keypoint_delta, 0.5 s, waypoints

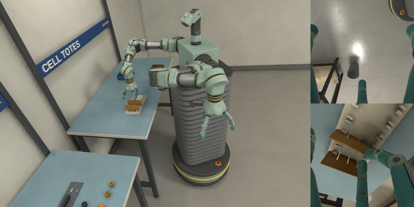R -286 844 1239, 0 100 0, 97 0 -22, 60, tips 0 -87 145, 12 7 146, -12 7 146. L 171 632 638, 0 100 0, -24 0 97, 142, tips 0 82 147, 71 -41 147, -71 -41 147. Base. Camera 934, -8 59 80, 99 14 0

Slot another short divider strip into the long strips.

R496520500496501500505501500t500500500i500500500m500500500 L500500500500500500500500500 B500500500
